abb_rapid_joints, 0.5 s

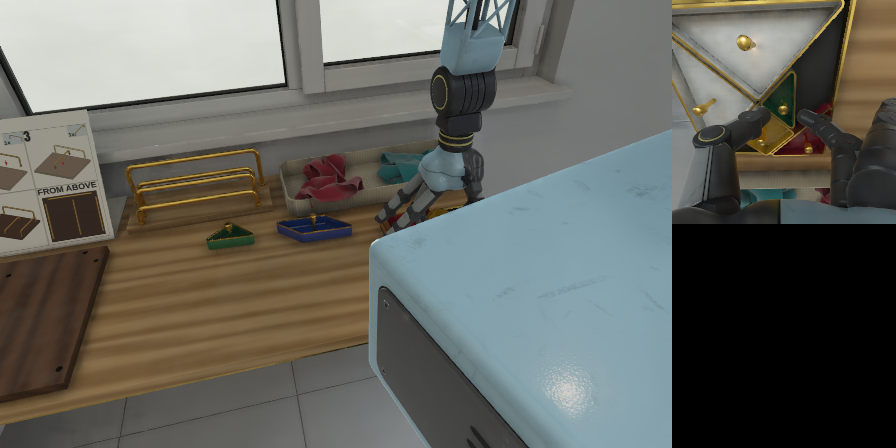R joints 22 62 1 111 -9 8 -83, 589 -198 85, 0 0 -100, 33 95 0, 35, tips 0 -30 176, 30 123 159, 0 28 178, -30 125 157. Torso joints 753. Camera 63 298 611, 72 -35 -60, -46 -89 -4
MoveAbsJ [21.8,61.6,1.4,110.6,-9.0,8.0,-83.2], vmax, fine, tool0;
g_MoveTo 34.7;
Set_thumb [0.0,-29.7,175.6];
Set_index [30.3,122.7,158.8];
Set_middle [0.0,28.3,178.0];
Set_ring [-30.3,124.9,156.9];
Set_torso [753.3];

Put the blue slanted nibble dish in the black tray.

MoveAbsJ [17.3,57.9,2.6,108.7,-8.5,13.8,-87.2], vmax, fine, tool0;
g_MoveTo 35.0;
Set_thumb [0.0,-29.6,175.2];
Set_index [30.3,124.8,156.8];
Set_middle [0.0,28.0,177.9];
Set_ring [-30.3,124.4,157.1];
